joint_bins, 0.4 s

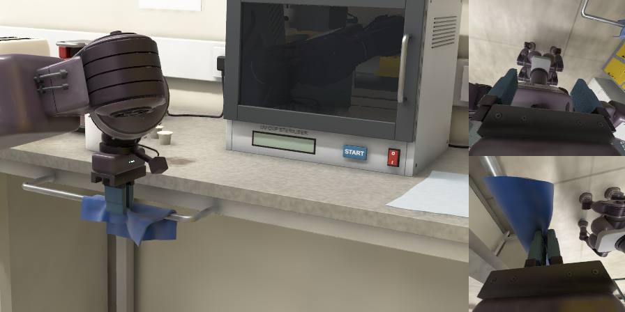R joints 94 116 -67 133 98 -72 134, 539 -389 898, 0 0 -100, -100 1 0, 8. L joints 155 52 -63 117 131 -100 107, 459 -4 1194, 0 0 -100, 0 -100 0, 94. Torso joints 83. Camera -497 -1166 1294, 86 45 -23, 47 -88 3

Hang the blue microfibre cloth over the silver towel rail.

128 128 128 128 128 128 128 78 128 128 128 128 128 128 128 255 128
